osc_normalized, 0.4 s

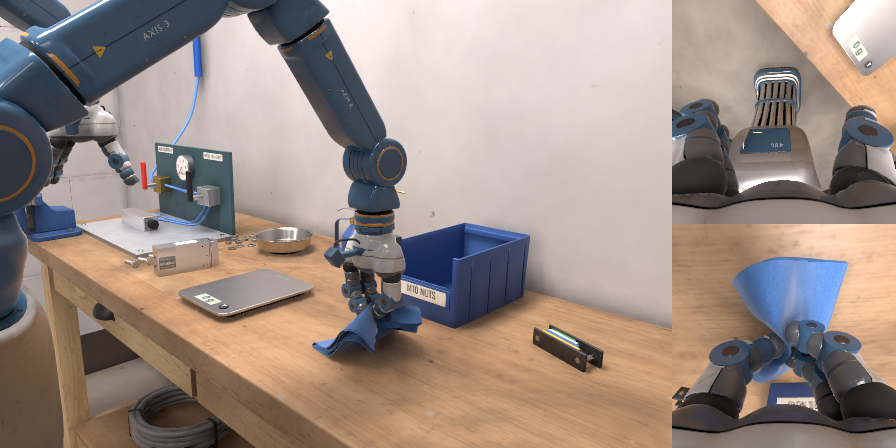R 312 -567 75, -1 -1 -100, 78 63 -2, 0, tips 0 -11 112, 15 10 114, -15 10 114. L 440 -81 256, 0 0 -100, 0 -100 0, 115, tips 0 72 116, 15 -71 117, -15 -71 117. Camera -481 -541 385, 97 4 -23, 4 -100 0

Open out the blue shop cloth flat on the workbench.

[-0.035, -0.039, -0.212, 0.000, 0.000, 0.000, 1.00, 0.000, 0.000, 0.000, 0.000, 0.000, 0.000, 0.000, 0.000, 0.000, 0.000, 0.000, 0.000, 0.000, 0.000, 0.000, -1.00, 0.000, 0.000, 0.000, 0.000, 0.000, 0.000, 0.000, 0.000, 0.000]
